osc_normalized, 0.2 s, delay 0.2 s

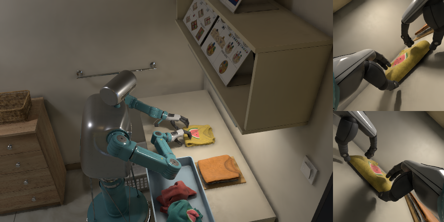R 510 13 44, 56 13 -82, 80 17 57, 49, tips 15 15 124, 21 79 125, 4 79 126. L 522 139 44, 54 -18 -82, -78 26 -57, 50, tips 15 -14 125, 21 -79 126, 4 -80 126. Base. Camera 179 -1420 1378, 12 79 -60, 98 -17 -3

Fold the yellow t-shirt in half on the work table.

[-0.002, 0.000, -0.001, 0.000, 0.000, 0.000, -0.03, 0.000, 0.000, 0.000, 0.000, 0.000, 0.000, 0.000, 0.000, 0.000, 0.000, 0.000, 0.000, 0.000, 0.000, 0.000, -0.05, 0.000, 0.000, 0.000, 0.000, 0.000, 0.000, 0.000, 0.000, 0.000, 0.000, 0.000, 0.000]
